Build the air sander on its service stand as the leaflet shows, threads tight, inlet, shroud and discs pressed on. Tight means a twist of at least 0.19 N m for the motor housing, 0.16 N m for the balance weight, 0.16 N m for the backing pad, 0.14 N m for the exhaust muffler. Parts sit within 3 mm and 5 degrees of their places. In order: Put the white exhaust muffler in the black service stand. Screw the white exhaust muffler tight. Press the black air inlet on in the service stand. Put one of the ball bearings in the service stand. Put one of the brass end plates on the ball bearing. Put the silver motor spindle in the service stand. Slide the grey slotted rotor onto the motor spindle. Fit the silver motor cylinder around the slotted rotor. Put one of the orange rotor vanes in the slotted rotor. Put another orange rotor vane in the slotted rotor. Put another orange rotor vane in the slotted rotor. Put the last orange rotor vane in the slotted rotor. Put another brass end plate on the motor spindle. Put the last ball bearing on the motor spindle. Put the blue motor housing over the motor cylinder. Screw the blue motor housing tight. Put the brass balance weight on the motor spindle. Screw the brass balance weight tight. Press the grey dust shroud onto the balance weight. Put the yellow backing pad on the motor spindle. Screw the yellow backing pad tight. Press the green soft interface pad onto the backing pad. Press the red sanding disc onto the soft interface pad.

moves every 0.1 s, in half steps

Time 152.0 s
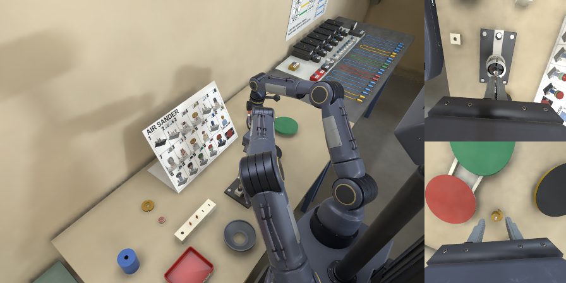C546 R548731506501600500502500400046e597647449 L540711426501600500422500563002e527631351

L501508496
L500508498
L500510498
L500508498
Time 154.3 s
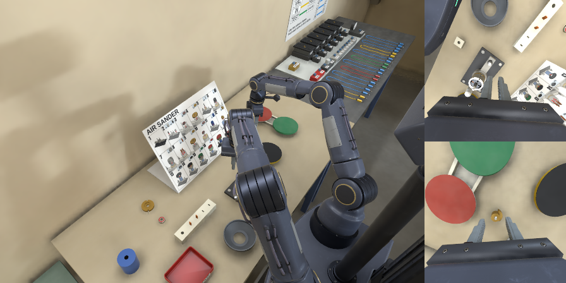C546 R548731506501600500502500400046e597647449 L520700411500600501401500515012e523623333

L412508432498434500500
L410506433500434500500
L410506433500432500504
L415510434500434500500
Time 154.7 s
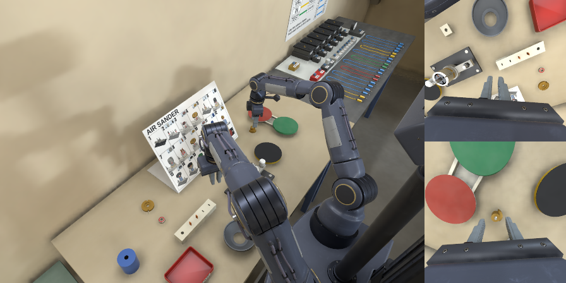C546 R548731506501600500502500400046e597647449 L498702395501600500409501459012e521621323

L421518435500436500505
L435528442500440500500
L452546455498456500500
L472566473498480502500
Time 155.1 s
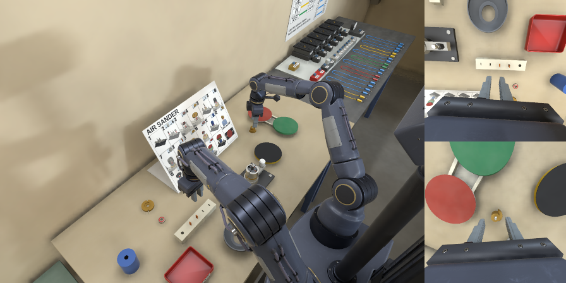C546 R548731506501600500502500400046e597647449 L484709384501600500434501425017e519622320

L487576486
L496576493
L499562496502500500500
L502544498
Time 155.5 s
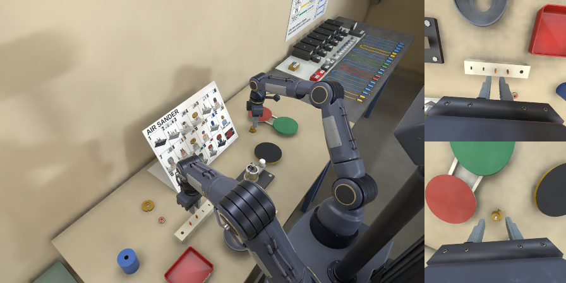C546 R548731506501600500502500400046e597647449 L482725382500600500436500423017e515624324

L502524500
L502508500
hold
hold
hold
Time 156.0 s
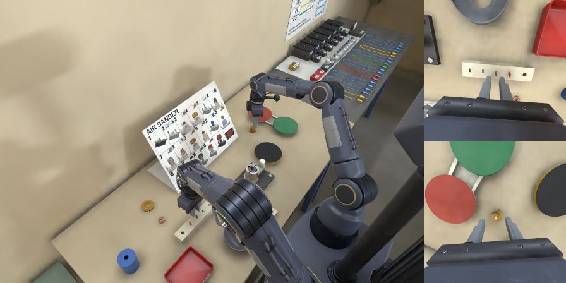C546 R548731506501600500502500400046e597647449 L482728382500600501436501423017e514625325

hold
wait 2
L503512495
L505522493500502500500
L503522493
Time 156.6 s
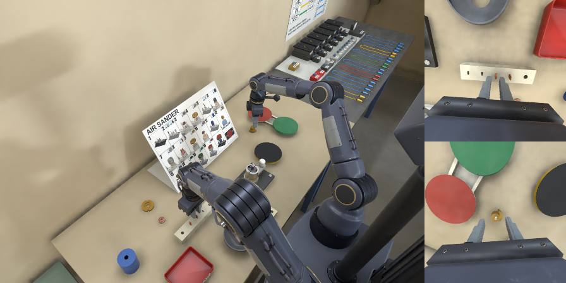C546 R548731506501600500502500400046e597647449 L483731382500600500435500424017e513626326

L499516496
L499508496
hold
hold
L502500498500500500483
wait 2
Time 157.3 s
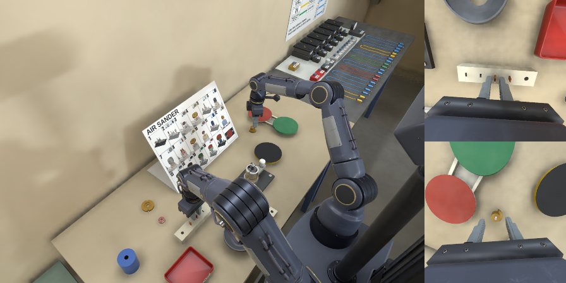C546 R548731506501600500502500400046e597647449 L482733381500600500435500424017e513626327

hold
hold
hold
hold
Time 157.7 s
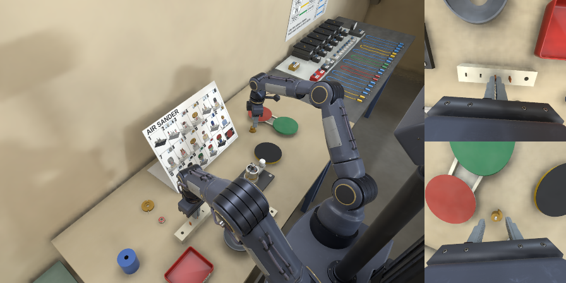C546 R548731506501600500502500400046e597647449 L482733381500600500435500424002e513626327

hold
L502470498
L506442499
L516426509
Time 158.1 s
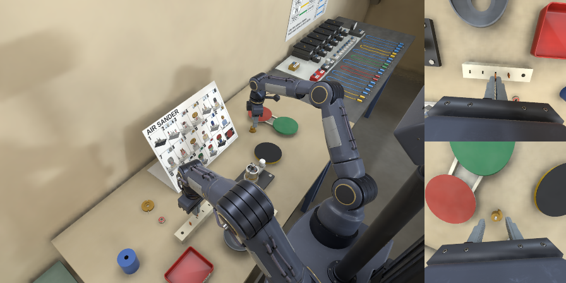C546 R548731506501600500502500400046e597647449 L483727381500600500435501424002e515624324

L532426524
L554438546
L574452560
L577460566
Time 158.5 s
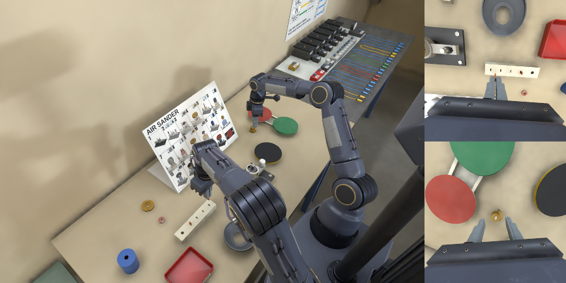C546 R548731506501600500502500400046e597647449 L496713392500600500435500424002e520622324

L575458568500498500500
L573460565
L577462564
L580464563
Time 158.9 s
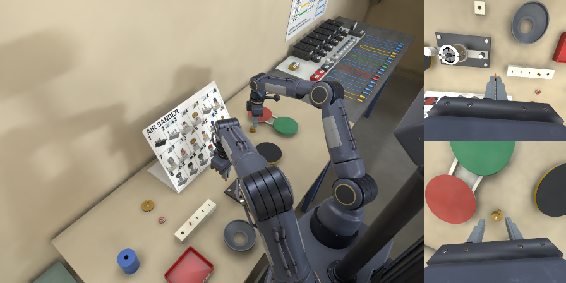C546 R548731506501600500502500400046e597647449 L512704407500600500436500423002e526622332

L581464565
L579460565
L576462562
L566478552
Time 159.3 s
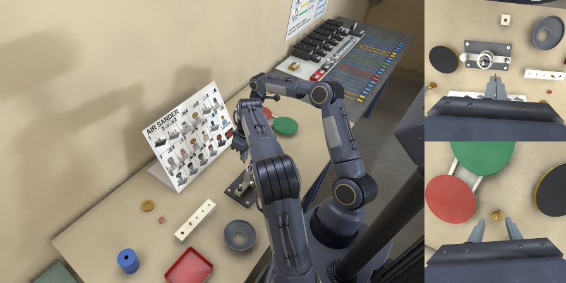C546 R548731506501600500502500400046e597647449 L529697421500600500436500424002e533624342

L549500539
L529520523
L509534506
L502534498
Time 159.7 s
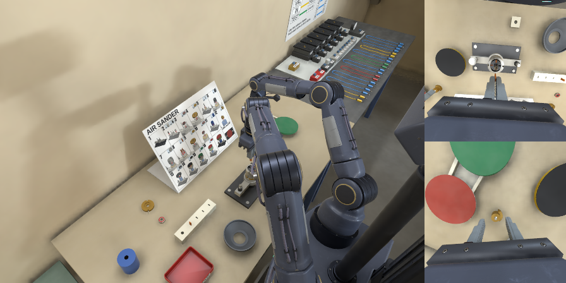C546 R548731506501600500502500400046e597647449 L534702425500600500436500423002e535626348

L499524496
L502510498
hold
hold
L499498496
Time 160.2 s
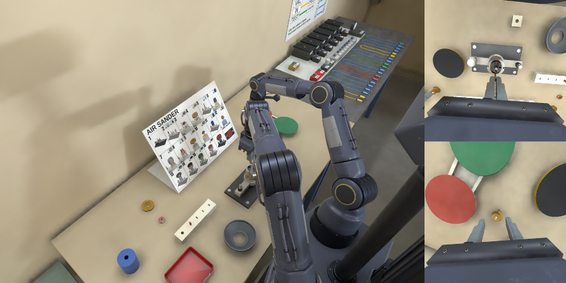C546 R548731506501600500502500400046e597647449 L534704425500600500436500423002e535627348

hold
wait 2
L500500498
L499502496500498500500
L499506494
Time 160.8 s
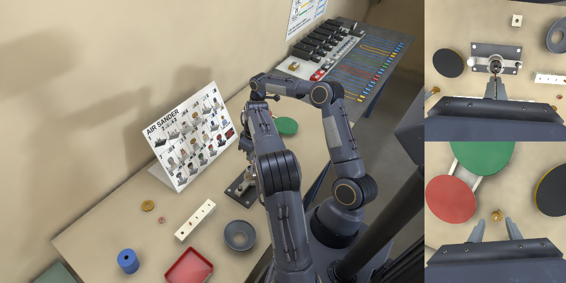C546 R548731506501600500502500400046e597647449 L534704425500600500436500423002e535627348

L501508494
L499510496
L499510496
L499512496
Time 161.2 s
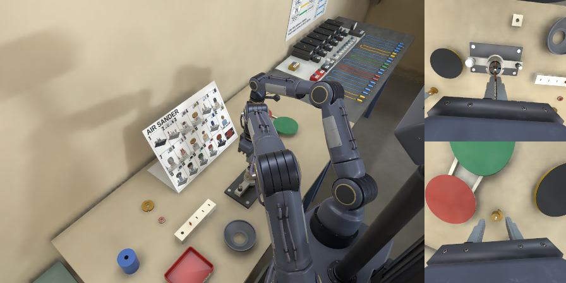C546 R548731506501600500502500400046e597647449 L534706425500600500436500423002e535627349

L499512496
L499510496
L502510498
L502510498
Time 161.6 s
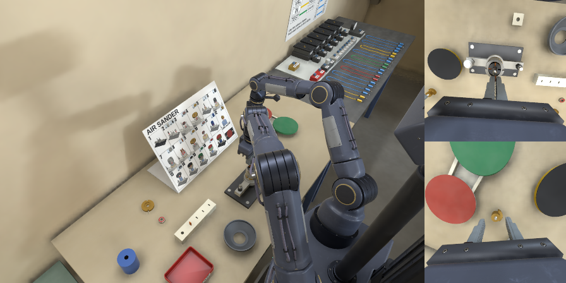C546 R548731506501600500502500400046e597647449 L533709425500600500436500423002e535627349

L502510498
L499510496
L499512496
L497512496
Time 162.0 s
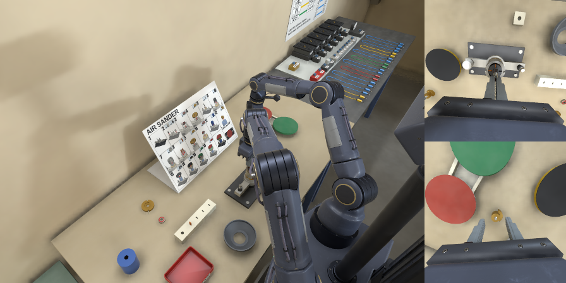C546 R548731506501600500502500400046e597647449 L534712425500600500436500423002e535628350

L499512496
L501510496
L501508496
L502508498
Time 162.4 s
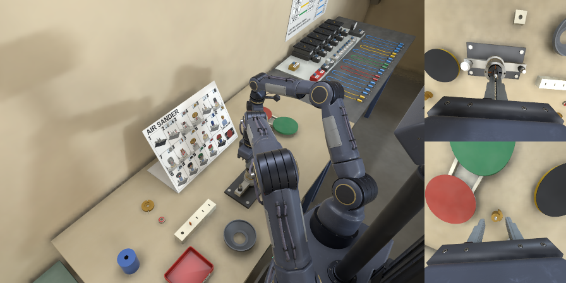C546 R548731506501600500502500400046e597647449 L534714425500600500436500423002e534628351

L500510500
L500508502
hold
L502498498
